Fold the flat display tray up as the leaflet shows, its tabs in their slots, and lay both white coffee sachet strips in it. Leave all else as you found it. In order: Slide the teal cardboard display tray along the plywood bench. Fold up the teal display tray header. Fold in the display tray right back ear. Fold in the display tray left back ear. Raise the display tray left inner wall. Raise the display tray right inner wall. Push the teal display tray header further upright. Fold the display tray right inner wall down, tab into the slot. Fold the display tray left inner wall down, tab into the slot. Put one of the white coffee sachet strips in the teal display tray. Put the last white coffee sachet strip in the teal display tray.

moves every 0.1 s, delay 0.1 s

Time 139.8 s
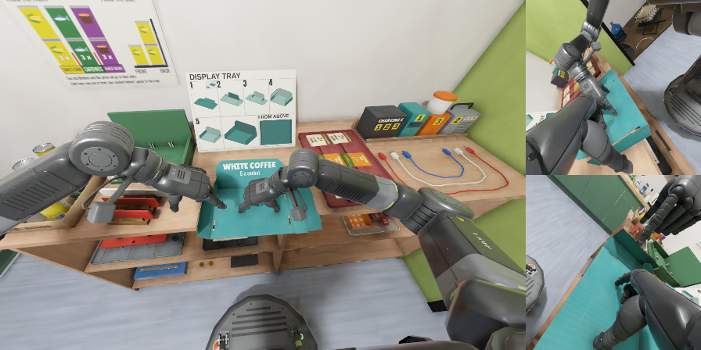C548 R500618325499599512400499498070t516488622i516602625m506544574r490540566l479539560e598584302 L464592312494599510401495490072t515512623i515394624m507457574r490460566l479461560e379565271 E495544

hold
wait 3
R502508498t502506502i501488503 L501499501
R502503497t500515503i500488502 L505498502500500499500
R502496496t500520503i500486501 L510497503500499498500
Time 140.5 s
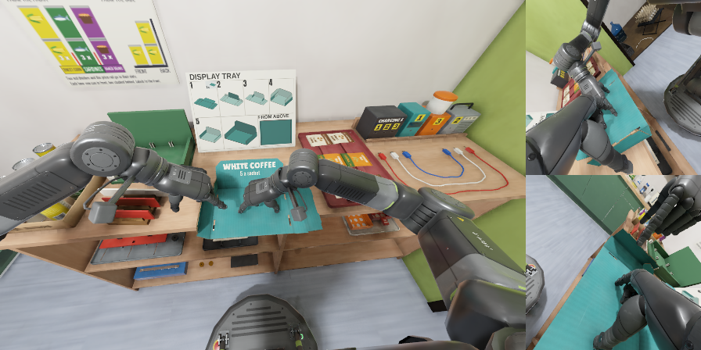C548 R500618325499599512400499498069t515489622i515601625m506544574r490540566l479539560e598584302 L465592312495599509401496490072t515512623i515394624m507457574r490460566l479461560e379565272 E495544

R503490496t500519502 L513497504
R503487496500500500500t500513500i500491499 L513497503501500498500
R508488495501500502500t500503500i500498500 L513497503
R513492493501500504500t501517499i501483499m500500497r500500497l500500498 L512497502501500498500
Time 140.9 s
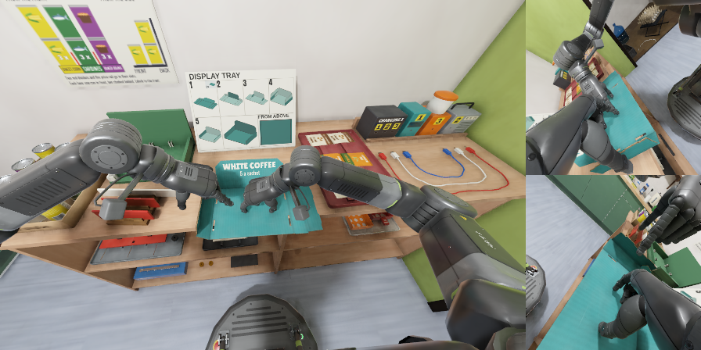C548 R501614323499599512400499498042t515508624i515586626m506544574r490540566l479539560e599582302 L470591314497599510401498490072t515512623i515394624m507457574r490460566l479461560e382566275 E495544

R516495493500501506500t500501500i500498500m500499500r500499500l499500500 L513497502
R517494493500501506500t500510499i501490499m500500499r500500499l500500499 L513497503500499498500
R517495494500501506500t499493500i499507500m500500502r500500501l500500501 L513500504
R517494494501500506500 L511502505
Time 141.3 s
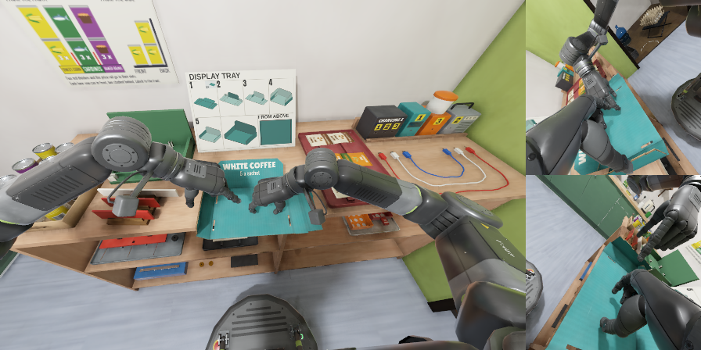C548 R508612320490599512400490499032t515514624i515580626m506544574r490540565l479539559e608582296 L475591316499599510401501489072t515512623i515394624m507457574r490460566l479461560e384567279 E495544

R517495493501500506500r500500501 L511504505
R516494493501500505500 L511503505e507499509
R516495493500501505500 L511504505
R516494494500501505500 L510503505
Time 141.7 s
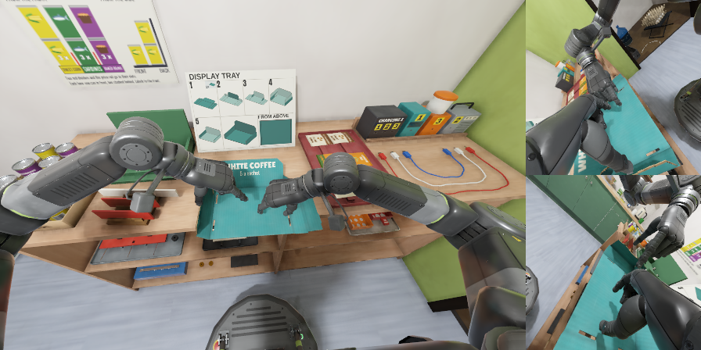C548 R513610318484598513401484499039t515510624i515584626m506544574r490540566l478539560e616580288 L479592318499599510401501489072t515512623i515394624m507457574r490460566l479461560e387567282 E495544

R516495493500501506500 L510504505
R516495493501500506500 L510504505
R516495493501500506500 L510504506500499500500
R516495494501500505500 L510503506
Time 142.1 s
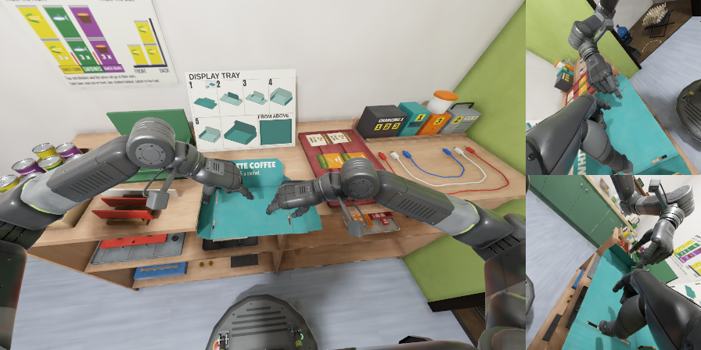C548 R519608316476596514403476500039t515510624i515584626m506544574r490540566l478539560e624578280 L483594320499600510401500489072t515512623i515394624m507457574r490460566l479461560e391568285 E495544

R516497495501501506500 L508506504
R517499497500501507500 L505509503
R517501498500501507500 L503512501
R517502499501501507500 L503512501
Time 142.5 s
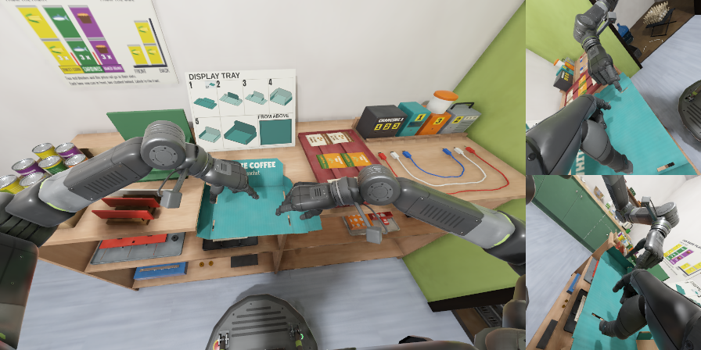C548 R525607315468594515405468501039t515510624i515584626m506544574r490540566l478539560e630574271 L485597322499600510401500488072t515512623i515394624m507457574r490460566l479461560e393570287 E495544

R517503499501501507500 L503513501
R518503500501501508500 L502512502
R517503500501501508500 L502512502
R517503499501501507500 L503512502
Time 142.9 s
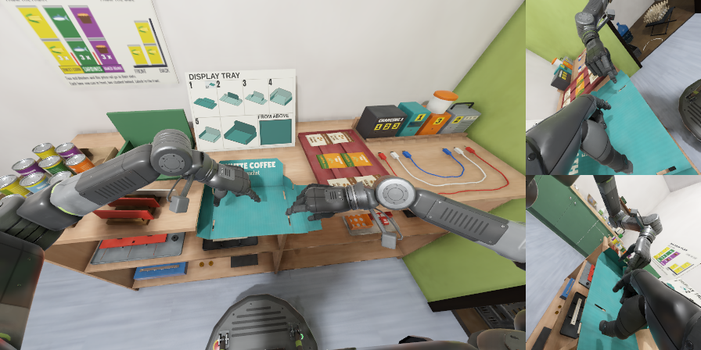C548 R532608315459589517409458501039t515510624i515584626m506544574r490540566l478539560e634570262 L486602323499599510401500488072t515512623i515394624m507457574r490460566l479461560e394573287 E495544

R517504499501501507500 L503512502
R517504499501501508500 L502511502
R517504500501501508500 L502511502
R516503500501501507500 L503512501
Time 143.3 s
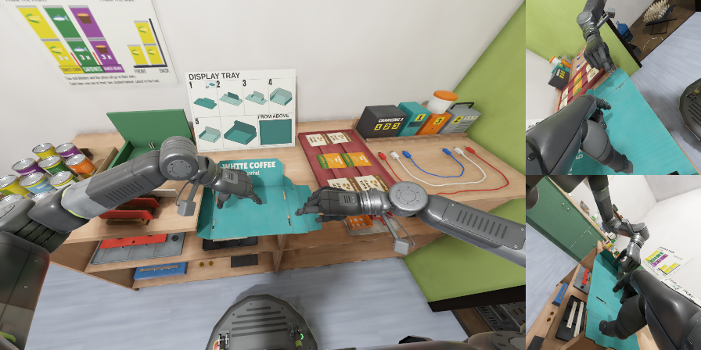C548 R538610315450584519414449502039t515510624i515584626m506544574r490540566l478539560e637566255 L487607324499599510401500488072t515512623i515394624m507457574r490460566l479461560e395575287 E495544

R517502500501501507500 L502512501
R516503500501501507500 L500512500
R512506500501501506500 L499512500
R507510500 L500513499
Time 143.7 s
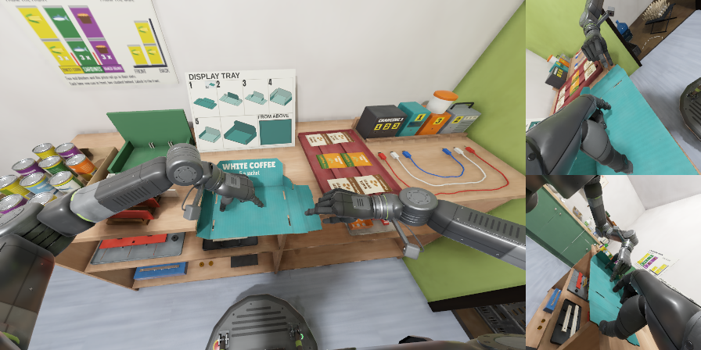C548 R545612315442579521420441503039t515510624i515584626m506544574r490540566l478539560e638563252 L488613324499600510401500488072t515512623i515394624m507457574r490460566l479461560e395578286 E495544

R502513500501500502500 L500513500
R500514500 L499512499
R499509500500500500500 L499508499
hold
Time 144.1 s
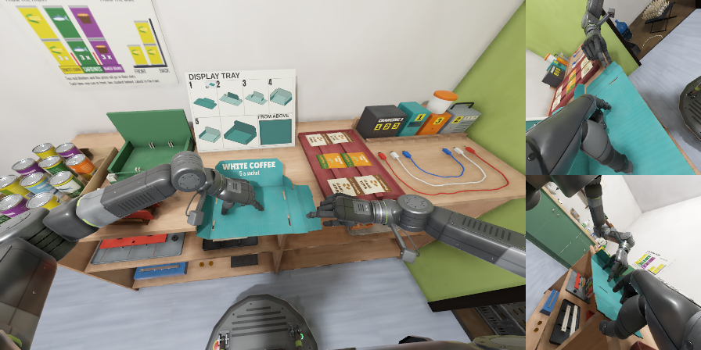C548 R545616316441578521420439503039t515510624i515584626m506544574r490540566l478539560e638566252 L488617324499599510401500488072t515512623i515394624m507457574r490460566l479461560e395580285 E495544

hold
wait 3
R498499500 L498499500
L497499500
hold
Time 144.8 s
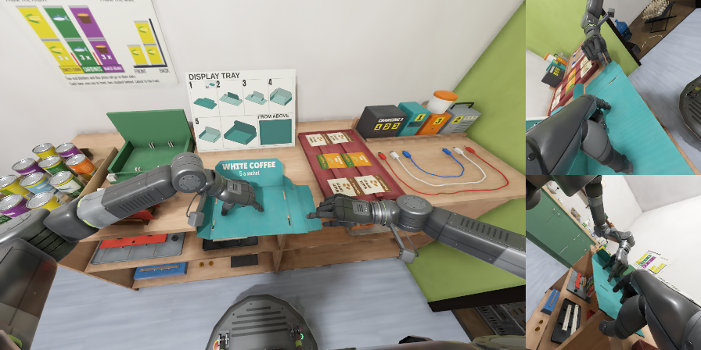C548 R545616316442578521420440503039t515510624i515584626m506544574r490540566l478539560e637567252 L488617324499599510401500488072t515512623i515394624m507457574r490460566l479461560e395580285 E495544

hold
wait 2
L499500499
L499503499
L499506500
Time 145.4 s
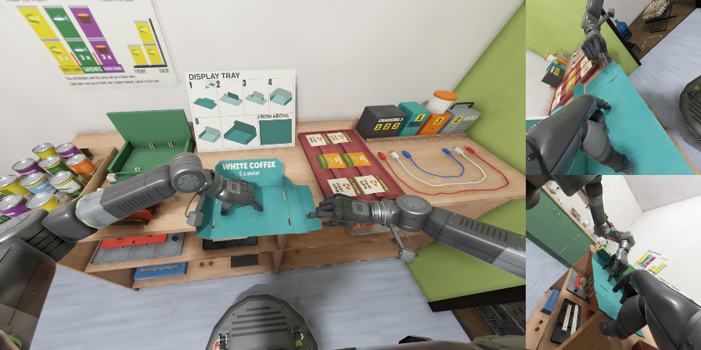C548 R545616316442578521420440503039t515510624i515584626m506544574r490540566l478539560e637567252 L488617324499599510401500488072t515512623i515394624m507457574r490460566l479461560e395580285 E495544

L499508500
L499509500
hold
Lt501498501
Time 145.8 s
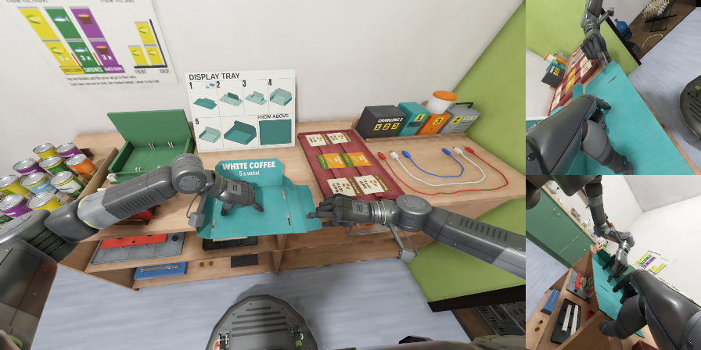C548 R545616316442578521420440503039t515510624i515584626m506544574r490540566l478539560e637567252 L488618324499599511401500488073t514514622i514395624m507457574r490460566l479461560e395581286 E495544

Li501500500
L497509500t502497501
hold
Lt502496501
hold
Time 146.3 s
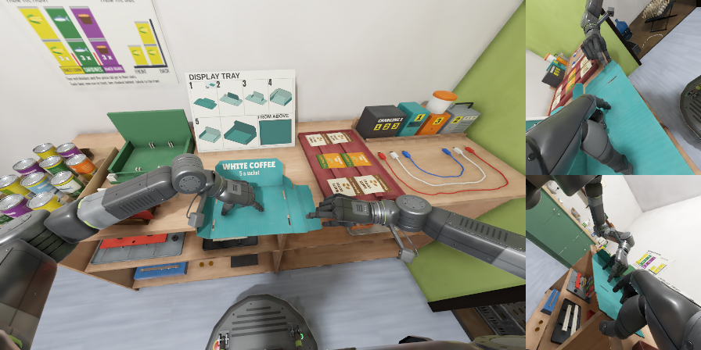C548 R545616316442578521420440503039t515510624i515584626m506544574r490540566l478539560e637567252 L488618324499599511401500488074t514514622i515394623m507457574r490460566l479461560e395581285 E495544

Lt503496501i502500500
L498509500t503495501
hold
Lt503495501i502502501
hold
Li501503501
L499508499i501504501
hold
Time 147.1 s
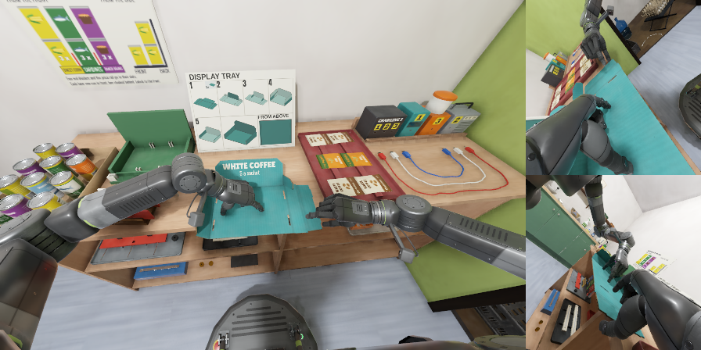C548 R545616316442578521420440503039t515510624i515584626m506544574r490540566l478539560e637567252 L488618325498599511401499488073t515513622i516392623m507457574r490460566l479461560e395580286 E495544

Li501506502
Li501508503
Li501510503
Li501511503
Li501512503
Li501513504
Li501514504
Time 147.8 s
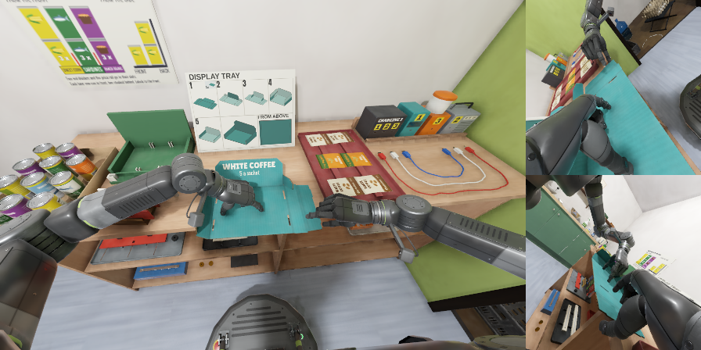C548 R545616316442578521420440503039t515510624i515584626m506544574r490540566l478539560e637567252 L488618324499599511401500488073t515514622i515395623m507457574r490460566l479461560e395580285 E495544

hold
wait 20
Lt502494501
R496503501
R493506502
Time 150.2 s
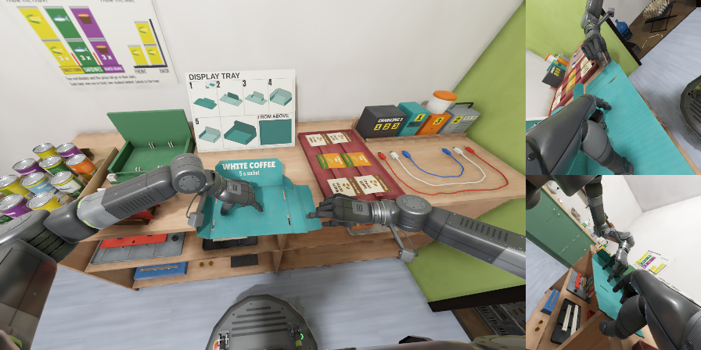C548 R545616316442578521420440503039t515510624i515584626m506544574r490540566l478539560e637567252 L488617324500599511401501489073t515514622i515396624m507457574r490460566l479461560e395581285 E495544

R490507502 Lt502493502
R488504501
R487501500
R487498500
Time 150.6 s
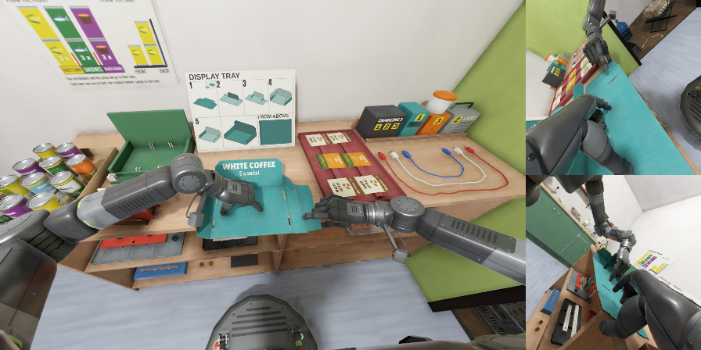C548 R540619316442578521420440503039t515510624i515584626m506544574r490540566l478539560e636572254 L488617324500599511401501489073t515514622i515397624m507457574r490460566l479461560e395581285 E495544

R491495501
R495492501 Lt503493502
R497489501500500497500 Lt503494501
R496488501499500493500
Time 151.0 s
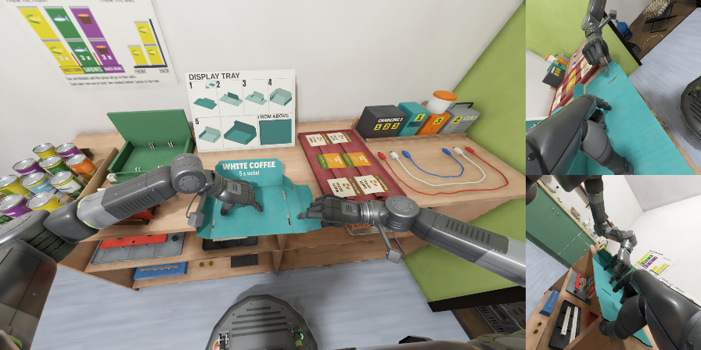C548 R538616316442579521420441503040t515509624i515584626m506544574r490540566l478539560e636571254 L488617324500599511401501489072t515514622i515397624m507457574r490460566l479461560e395581285 E495544

R495488501498500490500
R494487501498500488500
R492486501498499487500
R490486501498499487500
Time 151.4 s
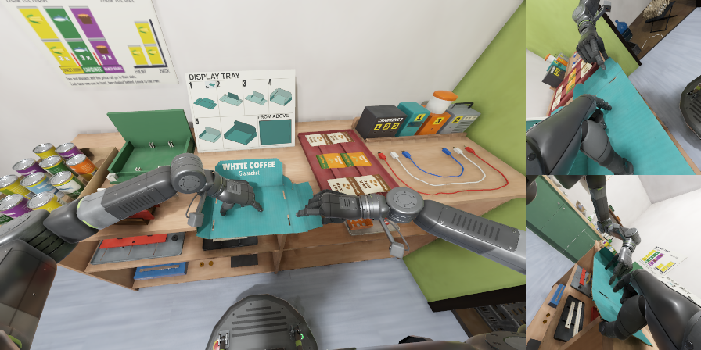C548 R537613316453586520413451504041t515508624i515584626m506544574r490540566l478539560e636567258 L488617324500599511401501489072t515514622i515397624m507457574r490460566l479461560e395580285 E495544

R489487501497498486500t500502500
R488487500497498485500
R487487500498499484500t499503500 Lt502495501i502512503
R485488499498499485500
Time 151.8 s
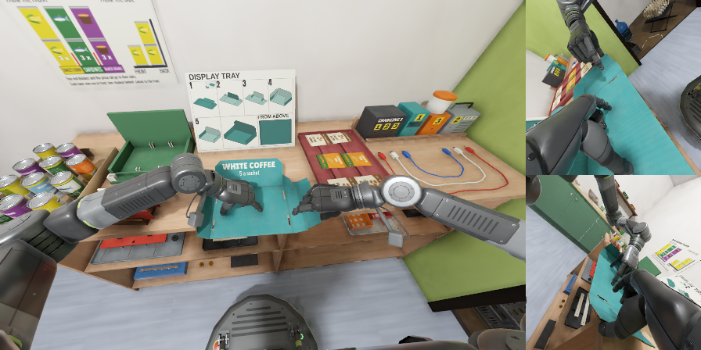C548 R533608316472595516404471502041t516508624i515584626m506544574r490540566l478539560e633569267 L488617325500599511401501489072t515514622i515397624m507457574r490460566l479461560e395580285 E495544

R484489499498499485500t498503500
R484490500498498485500t499503500
R483492500499498484500t499504500
R482494500499498484500
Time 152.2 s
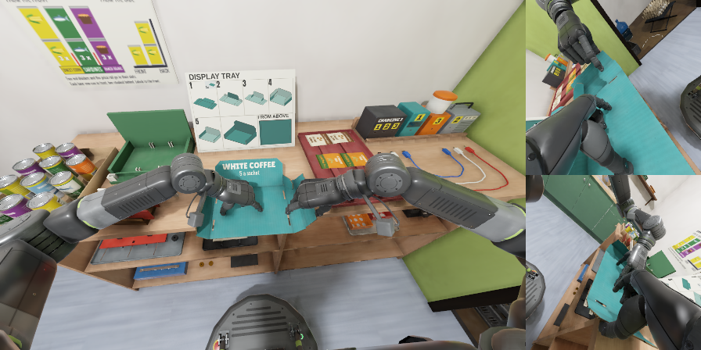C548 R529605315491599513400491501040t515509624i515584626m506544574r490540566l478539560e626572280 L488617325500599511401501488072t515514622i516397624m507457574r490460566l479461560e395580285 E495544

R481495500499499485500
R482496500499499486500 Li501512503
R484497500499498487500
R486498500499498489500
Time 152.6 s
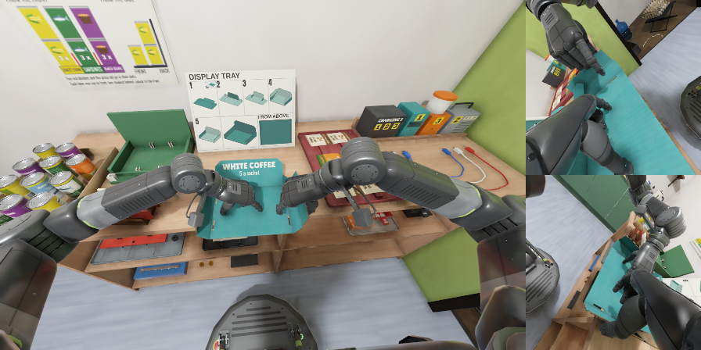C548 R523603315510599512401510499040t515509624i515584626m506544574r490540566l478539560e614573294 L488617324500599511401501488072t515513622i516397624m507457574r490460566l479461560e395580285 E495544

R488499499500498492500
R490500499500499494500
R494500499 Lt501495501
hold
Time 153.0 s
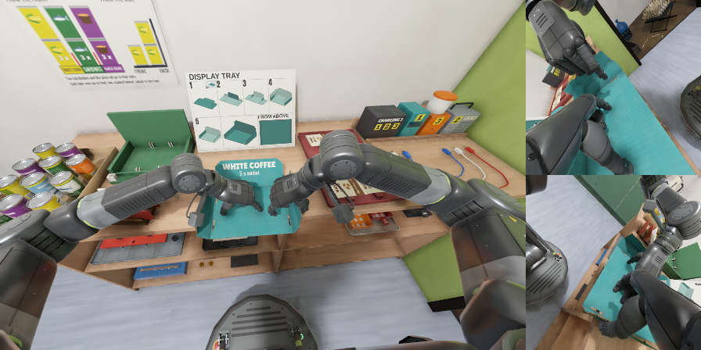C548 R520603315518598512402519498040t515509624i515584626m506544574r490540566l478539560e608573300 L488617324500599511401501489072t515513622i516397624m507457574r490460566l479461560e395580285 E495544

hold
hold
Rt499501500i500499500
Rt500499500i500496500 Lt502495501
hold
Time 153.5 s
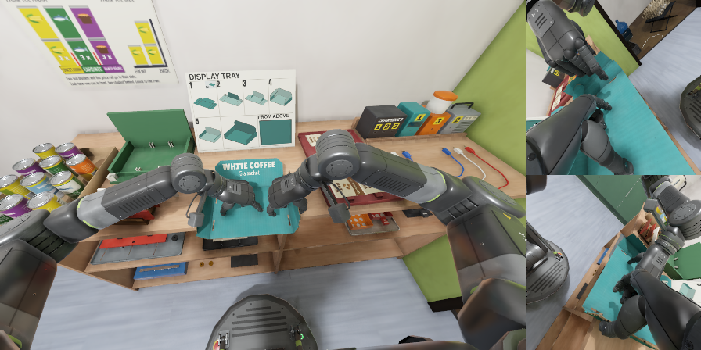C548 R520603315518598512402519498040t515509624i515584626m506544574r490540566l478539560e608573300 L488617324500599511401501488072t515513622i515397625m507457574r490460566l479461560e395580285 E495544

Ri500496500
Rt501500500i500495500
Rt501500500i500495500
Rt500501500i500495500
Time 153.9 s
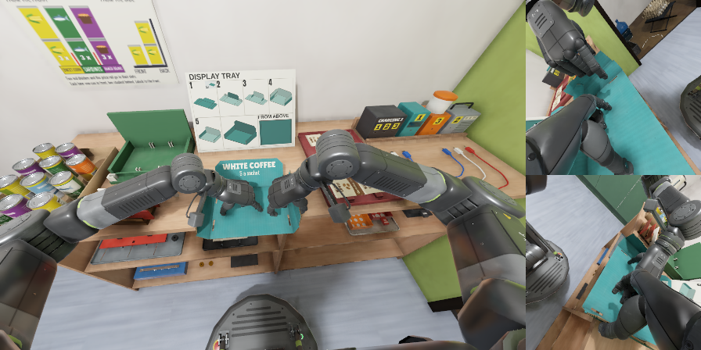C548 R520603315518598512402519498039t515506624i515578626m506544574r490540566l478539560e608573300 L488617324500599511401501488072t515513622i515397625m507457574r490460566l479461560e395580285 E495544

Rt500501500i500494500
Rt500501500i500494500 Li500512503
Ri500494500
Ri500494500
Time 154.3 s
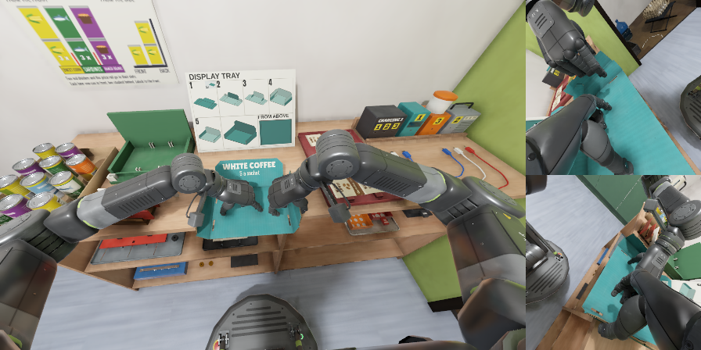C548 R520603315518598512402519497036t515506624i515570626m506544574r490540566l478539560e608573300 L488617324499599511401501489072t515513622i515397625m507457574r490460566l479461560e395580285 E495544

Ri500494500
Ri500494500
Ri500493500 Li501511502
Ri501493500
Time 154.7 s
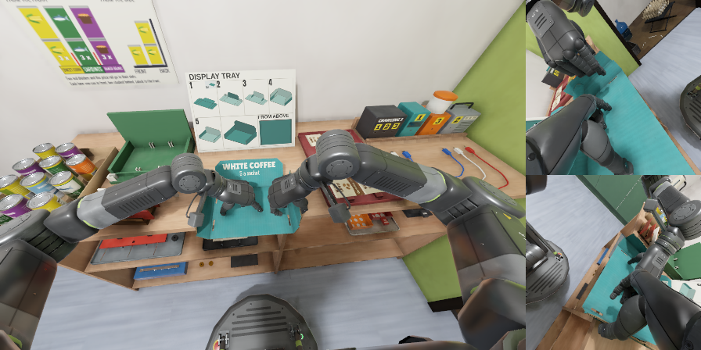C548 R520603315518598512402519497033t515506624i515564626m506544574r490540566l478539560e608573300 L488617324499599511401501489071t515513622i515397625m507457574r490460566l479461560e395580285 E495544

Ri501493500 Lt503495501
Ri501493500
Ri501493500 Li501512503
Rt500504500i501494499
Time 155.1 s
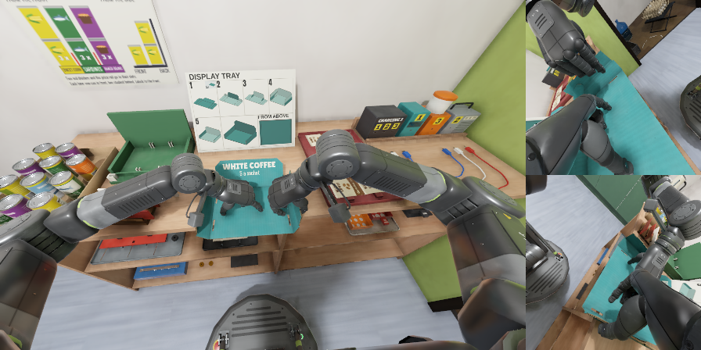C548 R520603315518598512402519497029t515505624i516556626m506544574r490540566l478539560e608573300 L488617324500599511401501489072t515513622i515397624m507457574r490460566l479461560e395580285 E495544

Rt501514500i502490496m500500498r500500499l500500499
Rt501525498i503481490m500500497r500500497l501500497
Rt502535493i505475484m500500497
Ri503482488m500500497r500500497
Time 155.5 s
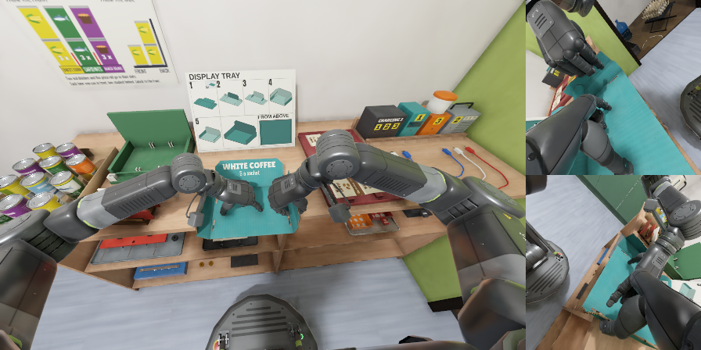C548 R520603315518598512402519498007t515520624i519539619m506544572r490540564l479539558e608573300 L488617324500599511401501489072t515513622i515397624m507457574r490460566l479461560e395580285 E495544

Rt502525492i503484491m500500497r500500497l501500498
Rm500500497l501500498
Rt502525492i503483490m500500497r500500497l500500498
Rt503527492i504483489m500500497r500500497l500500498 Lt503495501
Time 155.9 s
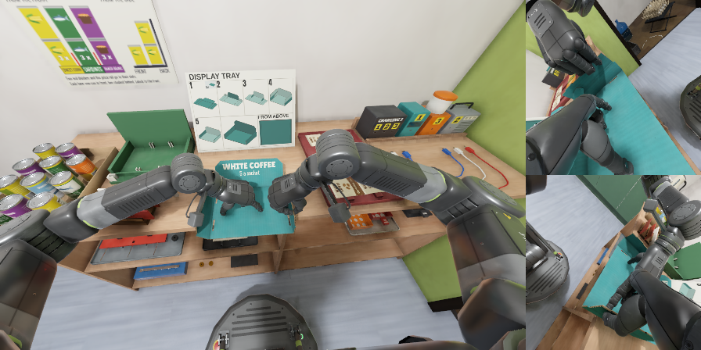C548 R520603315518598512402519498001t515524624i520535619m506544569r490540561l479539555e608572301 L488617324500599511401501489072t515513622i515397624m507457574r490460566l479461560e395580285 E495544

Rt503527491m500500497l500500498
hold
R499501500t503528490m500500497r500501498l500501498
hold
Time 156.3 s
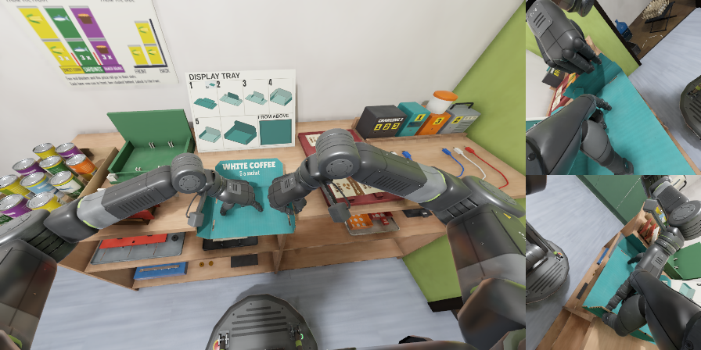C548 R520603315519598512402519498001t515523624i520534619m506544565r490540558l479540553e607572301 L488617324500599511401501489072t515513622i515397624m507457574r490460566l479461560e395580285 E495544

hold
Rt503528491m500501499r499501499l500501499
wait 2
R499501500500500498500r500502499l500501499
R499502500500501495500
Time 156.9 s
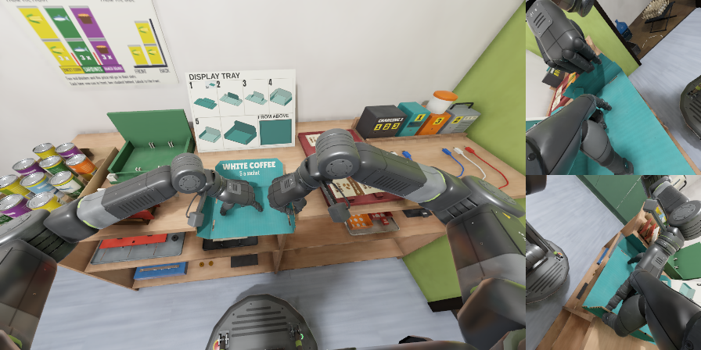C548 R520603315520597512402521498001t515523624i520534619m506545563r490542556l478542551e607572301 L488617324500599511401501489072t515513622i515397624m507457574r490460566l479461560e395580285 E495544

R498503500500501492500
R498503500500501491500
R498504500500501491500
R499504500500502491500
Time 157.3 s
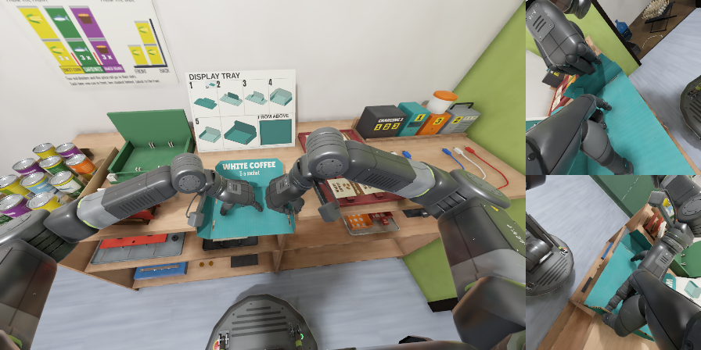C548 R520603315530595512405530499001t515523624i520533618m506545563r490543556l478542550e602571305 L488617324500599511401501489071t515513622i515397624m507457574r490460566l479461560e395580285 E495544

R500504500500502490500
R500505500500501490500
R500505500500501490500 Li501512503
R501506500501501491500
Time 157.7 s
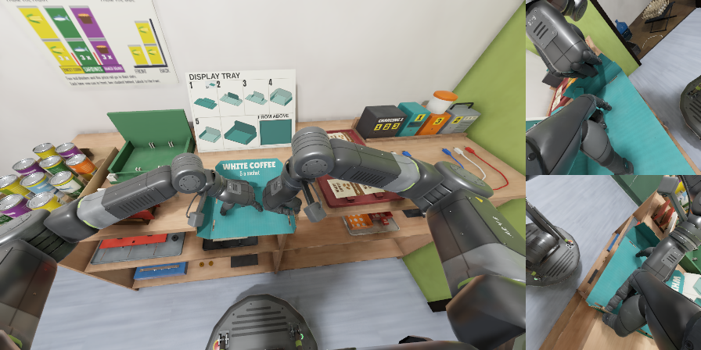C548 R520604315544589511410544502001t515523624i520533618m506545563r490543556l478542550e596569309 L488617324500599511401501489071t515513622i515397624m507457574r490460566l479461560e396580285 E495544

R502506500501501492500 Li502512503
R503507500500500494500
R504508500499500495500
R504508500500500496500
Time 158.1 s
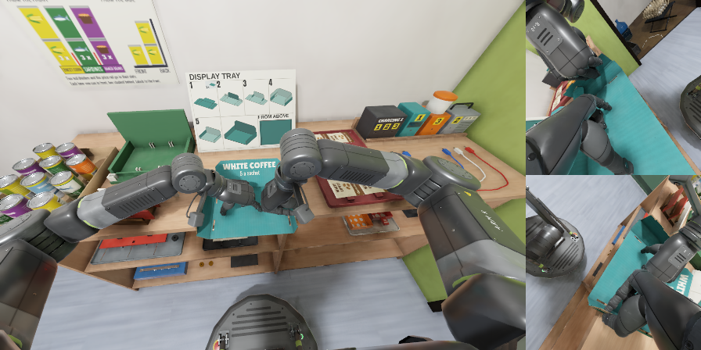C548 R521605315551586511414551503001t515522624i520532618m506545563r490543556l478542550e593568311 L488617324500599511401501489071t516513622i516397625m507457574r490460566l479461560e396580285 E495544

R504509500500500496500i503488491
R504510499500500497500
R503510499499500498500
R503510500499500499500
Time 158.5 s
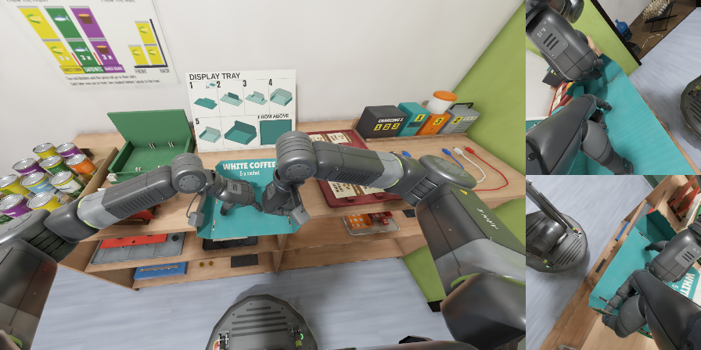C548 R522607315554583511416554503002t515521624i520532617m506545563r490543556l478542550e592568312 L488617325500599511401501489071t516513622i516397625m507457574r490460566l479461560e396580285 E495544

R502510500500500499500
R502510500 Li501512503
R502509499500500500500t504531490
R502508499499500500500
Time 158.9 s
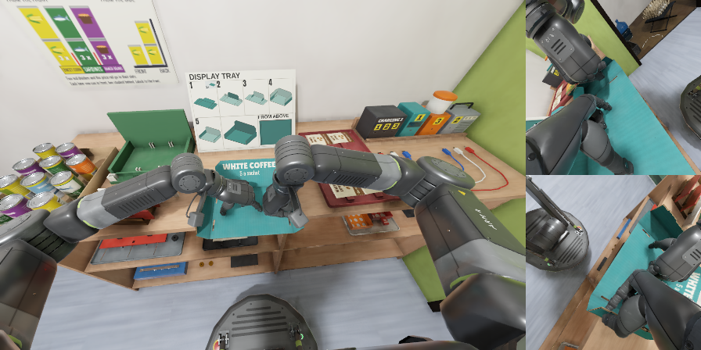C548 R523609315556582512417556503002t515522624i520533618m506545563r490543556l478542550e592569311 L488617325500599511401501488071t516513622i516397625m507457574r490460566l479461560e396580285 E495544

R501508500
R501507500
R501507500 Lt503495501
R501506500
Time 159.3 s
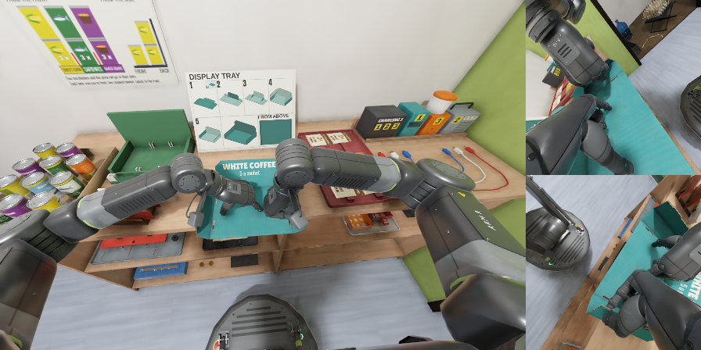C548 R524611315556582511417556503002t515522623i520534619m506545563r490543556l478542550e592570311 L488617324500599511401501489071t516513622i516397625m507457574r490460566l479461560e395580285 E495544

R500507500t505529491i504485489
R500507500
R500506500 Li500511502
hold
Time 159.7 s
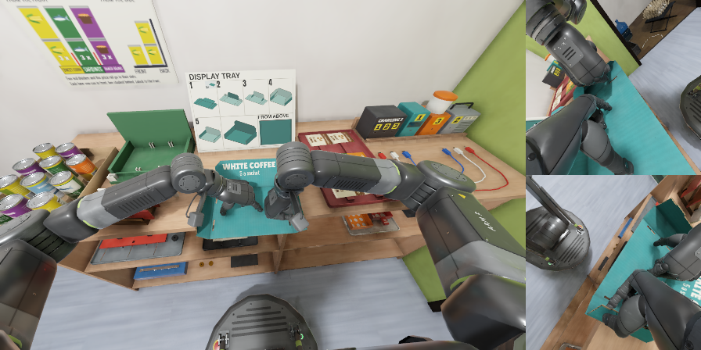C548 R524612315556582511417556503003t515522623i520535619m506545563r490543556l478542550e593571310 L488617324500599511401501489071t516513622i516397625m507457574r490460566l479461560e395580285 E495544

hold
hold
hold
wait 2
Li501511503
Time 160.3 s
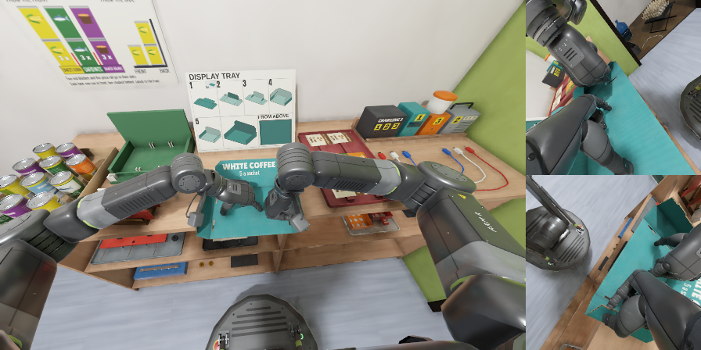C548 R524613315556582511417556503003t515522623i520535619m506545563r490543556l478542550e593571310 L488617324500599511401501489071t516513622i515398624m507457574r490460566l479461560e395580285 E495544

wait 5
Ri504483488
hold
hold
R499502500
hold
hold
